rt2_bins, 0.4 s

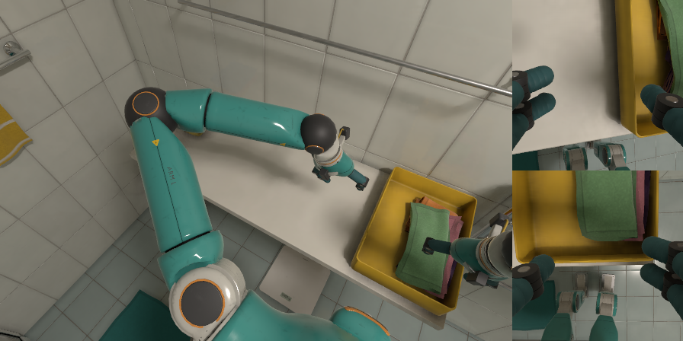R 388 -92 1080, 32 8 -95, 8 -100 -6, 67, tips 0 -42 146, 12 41 147, -12 41 147. L 454 172 1074, 39 -25 -88, -5 -97 25, 66, tips 0 42 145, 12 -41 147, -12 -41 147. Base. Camera -6 92 1667, 48 37 -79, 58 -81 -2

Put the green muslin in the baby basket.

0 125 116 132 137 125 131 113 128 128 128 128 128 128 128 128 128 111 145 130 130 121 127 115 128 128 128 128 128 128 128 128 128 128 128 128
